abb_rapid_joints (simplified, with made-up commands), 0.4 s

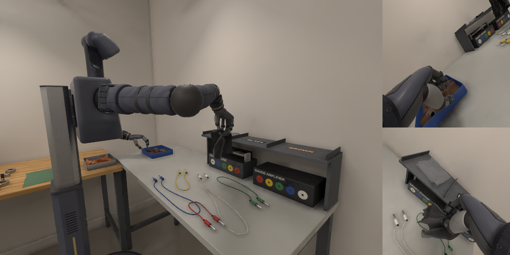R joints 82 72 -77 110 72 -67 33, 537 -329 265, -5 0 -100, 99 14 -5, 0, tips 16 41 123, 22 56 126, 4 55 125, -12 50 122, -28 51 109. L joints -55 66 15 120 8 6 48, 386 328 87, 42 -28 -86, -79 36 -50, 25, tips 15 -27 124, 21 -67 125, 4 -67 126, -13 -67 121, -28 -70 109. Torso joints 783. Base. Camera -103 -955 432, 58 80 -15, 81 -59 -2
T_ROB_R: MoveAbsJ [82.0,71.8,-76.6,110.2,72.4,-66.8,32.7], v10, fine, tool0;
T_ROB_R: g_MoveTo 0.0;
T_ROB_R: Set_thumb [15.8,40.7,122.7];
T_ROB_R: Set_index [21.6,55.8,125.6];
T_ROB_R: Set_middle [4.0,55.2,125.4];
T_ROB_R: Set_ring [-12.4,50.5,121.8];
T_ROB_R: Set_little [-27.7,51.2,109.2];
T_ROB_L: MoveAbsJ [-55.5,66.1,15.4,119.7,8.1,6.0,48.4], v10, fine, tool0;
T_ROB_L: g_MoveTo 24.9;
T_ROB_L: Set_thumb [15.3,-26.8,124.2];
T_ROB_L: Set_index [21.3,-66.9,125.2];
T_ROB_L: Set_middle [3.8,-66.5,125.6];
T_ROB_L: Set_ring [-12.7,-67.0,121.3];
T_ROB_L: Set_little [-27.8,-69.7,109.3];
Set_torso [782.8];
Set_base [0.0,0.0,0.0];

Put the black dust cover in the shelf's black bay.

T_ROB_R: MoveAbsJ [81.9,73.4,-75.6,104.8,72.4,-68.7,32.6], v150, fine, tool0;
T_ROB_R: Set_thumb [17.5,55.5,116.8];
T_ROB_R: Set_index [19.9,44.4,121.4];
T_ROB_R: Set_middle [4.6,49.8,123.0];
T_ROB_R: Set_ring [-12.2,49.3,121.3];
T_ROB_R: Set_little [-27.6,51.6,109.2];
T_ROB_L: Set_thumb [15.1,-27.3,124.9];
T_ROB_L: Set_index [21.3,-66.9,125.1];
T_ROB_L: Set_middle [3.8,-66.6,125.8];
T_ROB_L: Set_little [-27.9,-69.7,109.3];
Set_base [0.1,0.0,0.0];
